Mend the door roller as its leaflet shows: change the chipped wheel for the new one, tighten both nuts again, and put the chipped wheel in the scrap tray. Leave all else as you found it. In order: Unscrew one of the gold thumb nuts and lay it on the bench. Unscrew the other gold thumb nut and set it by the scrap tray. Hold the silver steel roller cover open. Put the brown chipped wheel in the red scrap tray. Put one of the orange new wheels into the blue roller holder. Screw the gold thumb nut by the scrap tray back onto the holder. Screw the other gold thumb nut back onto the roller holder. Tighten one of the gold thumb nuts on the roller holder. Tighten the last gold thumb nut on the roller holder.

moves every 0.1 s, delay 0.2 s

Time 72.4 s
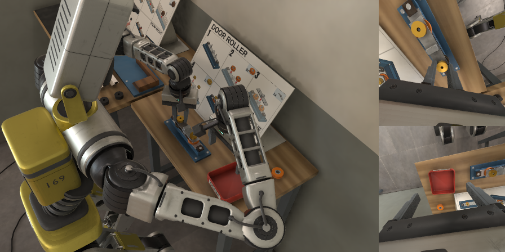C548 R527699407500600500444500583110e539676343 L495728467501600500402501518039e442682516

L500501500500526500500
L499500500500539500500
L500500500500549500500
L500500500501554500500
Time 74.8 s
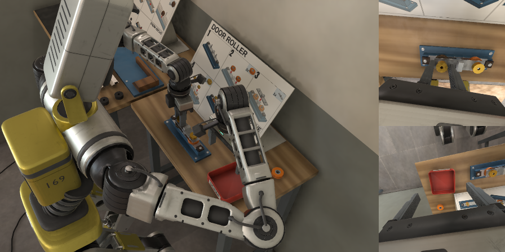C548 R527699407500600500444500583110e539676343 L495728467500600500534500406033e443673517

L500500500500500500487
hold
hold
hold
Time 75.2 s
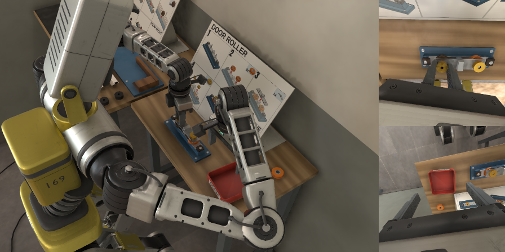C548 R527699407500600500444500583110e539676343 L495728467500600500534500406025e443673517

L500500500499500500495
L500499500
L500498500500497500500
L500498500500487500500
L500498500500474500500
L500498500500461500500e500498500
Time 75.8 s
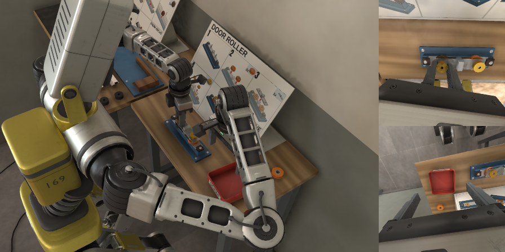C548 R527699407500600500444500583110e539676343 L495728467500600500538500407024e443673518

L501498500500451500500
L500498500500446500500
L500498500500445500500
L500498500500445500500
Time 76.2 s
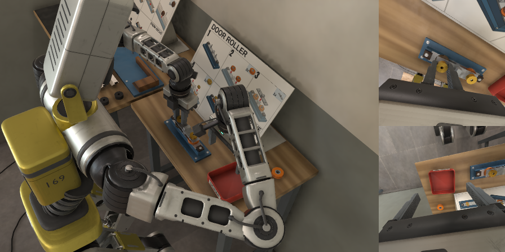C548 R527699407500600500444500583110e539676343 L495728467500600500579500439024e443674517

L500498500500445500500e499500500
L500498500500445500500
L500498500500445500500
L500498500500445500500
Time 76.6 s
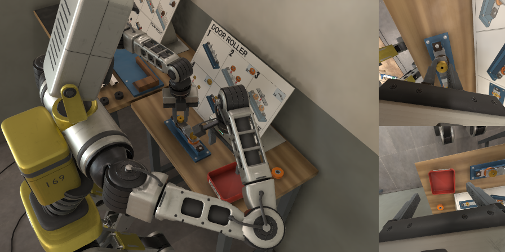C548 R527699407500600500444500583110e539675343 L495728467500600500599500517024e443675517

L500498500500445500500e500502501
L500498500499446500500
L499500500499446500500
L499500500500445500500
